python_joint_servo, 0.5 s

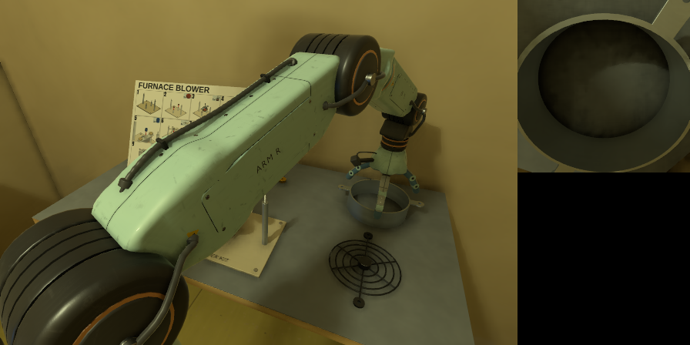R joints 21 58 52 3 63 -22, 611 -236 47, -1 1 -100, 100 0 -1, 142, tips 0 -103 132, 89 52 134, -90 52 133. Torso joints 280. Base. Camera -113 -190 526, 78 34 -53, 39 -92 0
arm.servo_j([0.360, 1.019, 0.913, 0.057, 1.094, -0.386])
arm.gripper.move(0.142)
arm.move_thumb(0.000, -0.103, 0.132)
arm.move_index(0.089, 0.052, 0.134)
arm.move_middle(-0.090, 0.052, 0.133)
torso.move(0.280)
base.move(0.000, 0.000, 0.000)

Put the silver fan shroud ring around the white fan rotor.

arm.servo_j([0.360, 1.022, 0.924, 0.060, 1.074, -0.382])
arm.move_thumb(0.000, -0.092, 0.140)
arm.move_index(0.079, 0.046, 0.140)
arm.move_middle(-0.080, 0.046, 0.140)
